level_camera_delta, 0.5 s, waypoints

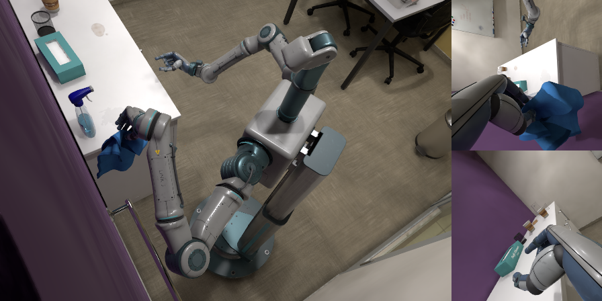R -120 1158 1065, -92 6 -40, -40 -9 91, 23, tips 16 19 122, 15 76 123, 6 36 86, -9 31 79, -18 32 70. L -162 891 527, -60 80 -11, -7 -18 -98, 4, tips 19 -41 120, 21 -61 122, 4 -59 122, -13 -55 120, -28 -57 107. Camera 2075, 13 87 48, 99 -15 0

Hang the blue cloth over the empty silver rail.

R500500499501500501501t500500500i500500500m500500500r500500499l500500500 L515422375463517537496t499486493i499513496m500505498r500500500l500500500
